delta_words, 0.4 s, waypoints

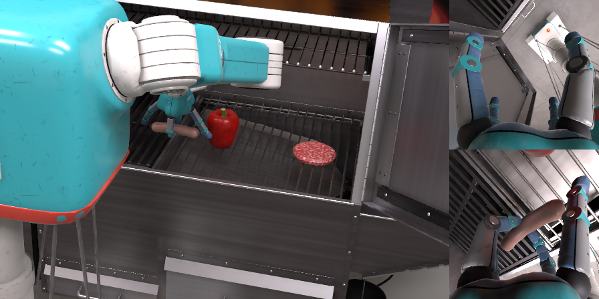R -69 770 1587, 0 94 35, -23 34 -91, 18, tips 0 -15 122, 81 0 120, 0 16 122, -75 0 122. L -341 535 1468, 0 100 0, 98 0 -21, 126, tips 0 73 123, 73 0 123, 0 -73 123, -73 0 123. Camera 1079, 3 46 89, 100 -6 0

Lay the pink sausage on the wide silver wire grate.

R right 132 down 4 near 38 tipaway 0 close 15t500516491i504500497m500479488r500500500 L right 0 tipaway 0
